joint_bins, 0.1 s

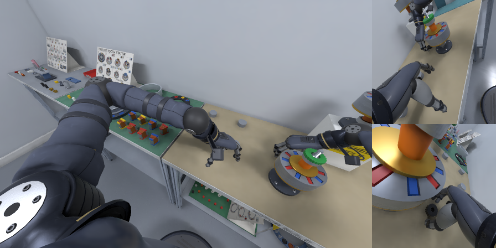R joints 85 41 -97 64 127 -65 -75, 608 -214 24, 0 0 -100, 4 100 0, 56, tips 15 12 124, 24 84 126, 6 82 125, -10 40 66, -21 39 59. L joints 93 44 -96 131 66 -56 50, 406 34 103, -7 -6 -100, -68 73 0, 96, tips 15 10 124, 24 -104 125, 6 -104 125, -10 -40 66, -21 -39 60. Torso joints 705. Base. Camera 124 39 521, 64 34 -69, 47 -88 0

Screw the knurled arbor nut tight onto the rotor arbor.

127 127 128 127 128 128 127 136 128 131 128 128 128 128 128 126 128 128 128 126 128 128 128 128 128 128 128 128 128 128 255 128 128 128 128 128 128 128 128 128 128 128 128 128 128 128 128 128 128 128
